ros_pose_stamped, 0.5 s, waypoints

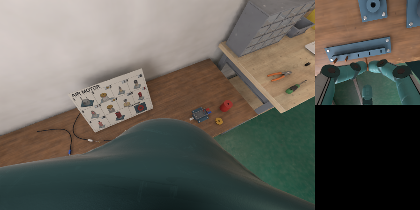R -78 440 115, 0 0 -100, -13 -99 0, 28, tips 0 -10 151, 9 5 152, -40 23 153. Base. Camera 91 9 868, 44 6 -90, 14 -99 0
pose: {position: {x: -0.0778, y: 0.4403, z: 0.1146}, orientation: {x: -0.998, y: 0.065, z: 0.002, w: 0.001}}
gripper: {position: 0.0277}
thumb: {thumb_x: 0.0000, thumb_y: -0.0104, thumb_z: 0.1508}
index: {index_x: 0.0089, index_y: 0.0051, index_z: 0.1516}
middle: {middle_x: -0.0397, middle_y: 0.0229, middle_z: 0.1528}
base: {forward: 0.0000, left: 0.0000, turn_left: 0.000}

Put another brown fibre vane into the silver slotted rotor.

pose: {position: {x: 0.0000, y: 0.4029, z: 0.1579}, orientation: {x: -0.949, y: 0.317, z: 0.001, w: 0.000}}
gripper: {position: 0.0276}
thumb: {thumb_x: 0.0000, thumb_y: -0.0103, thumb_z: 0.1537}
index: {index_x: 0.0087, index_y: 0.0050, index_z: 0.1525}
middle: {middle_x: -0.0397, middle_y: 0.0226, middle_z: 0.1528}
